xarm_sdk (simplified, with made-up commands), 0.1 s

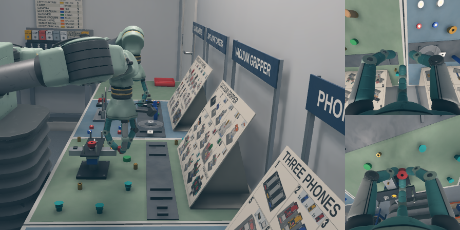R 445 -19 106, 0 -1 -100, -72 -70 1, 20, tips 0 -19 146, 15 8 147, -15 9 146. L 467 325 149, 0 0 -100, -44 90 0, 35, tips 0 25 147, 23 -13 146, -22 -13 146. Base. Camera 504 -1087 523, 8 96 -28, 100 -7 4
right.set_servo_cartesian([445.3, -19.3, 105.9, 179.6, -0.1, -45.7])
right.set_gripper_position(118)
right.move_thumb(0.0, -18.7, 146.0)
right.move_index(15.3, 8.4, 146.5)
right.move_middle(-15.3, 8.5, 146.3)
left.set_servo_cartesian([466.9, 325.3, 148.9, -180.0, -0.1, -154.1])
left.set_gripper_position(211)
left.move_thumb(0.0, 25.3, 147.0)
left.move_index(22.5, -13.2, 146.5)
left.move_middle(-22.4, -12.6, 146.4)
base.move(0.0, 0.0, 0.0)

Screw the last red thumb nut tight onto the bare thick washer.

right.set_servo_cartesian([432.8, -7.4, 113.7, 180.0, 0.1, -16.7])
right.set_gripper_position(30)
right.move_thumb(0.0, -8.1, 140.8)
right.move_index(1.2, 0.9, 138.8)
right.move_middle(-1.4, 1.0, 138.4)
left.set_servo_cartesian([467.0, 325.1, 148.9, -180.0, -0.1, -154.1])
left.set_gripper_position(215)
left.move_thumb(0.0, 25.5, 147.0)
left.move_index(22.8, -13.4, 146.6)
left.move_middle(-22.7, -12.6, 146.5)
base.move(0.2, 0.0, 0.0)
